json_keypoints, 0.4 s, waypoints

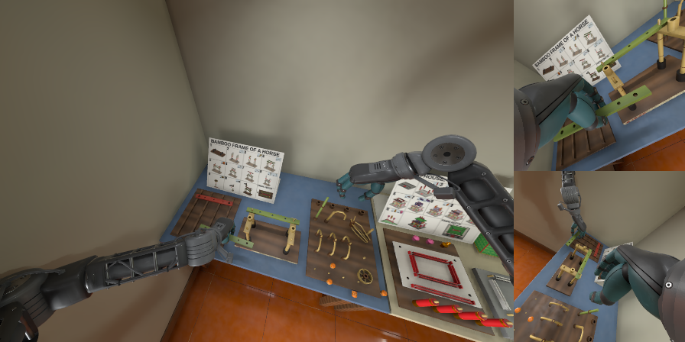R 536 -252 419, 0 -1 -100, 24 97 -1, 36, tips 15 21 124, 24 73 126, 7 72 126, -10 40 66. L 466 140 172, 1 0 -100, -98 18 -1, 16, tips 15 -30 125, 24 -61 126, 6 -62 125, -10 -42 58. Base. Camera 237 7 855, 64 6 -76, 9 -100 0
{"right": {"points": [536.3, -251.4, 538.7, 529.4, -279.4, 418.9, 543.1, -225.1, 418.5], "thumb": [14.8, 21.5, 124.3], "index": [24.1, 72.5, 126.0], "middle": [6.5, 72.4, 125.6], "ring": [-10.0, 40.0, 65.6]}, "left": {"points": [465.5, 140.4, 291.7, 448.7, 143.2, 171.5, 484.2, 136.9, 171.8], "thumb": [14.5, -30.5, 124.7], "index": [23.9, -60.8, 126.3], "middle": [6.1, -62.3, 125.4], "ring": [-9.7, -42.1, 57.7]}, "base": [0.0, 0.0, 0.000]}

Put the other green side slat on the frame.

{"right": {"points": [536.3, -251.6, 538.8, 529.4, -279.6, 419.0, 543.1, -225.4, 418.6], "thumb": [14.9, 21.4, 124.3], "index": [24.0, 72.6, 126.0], "ring": [-10.1, 40.0, 65.7]}, "left": {"points": [485.8, -13.7, 352.9, 475.9, -12.0, 232.8, 496.8, -15.8, 232.9], "thumb": [15.8, -38.5, 122.7], "index": [23.0, -55.4, 124.5], "middle": [6.0, -60.0, 124.4], "ring": [-9.7, -42.1, 57.6]}}
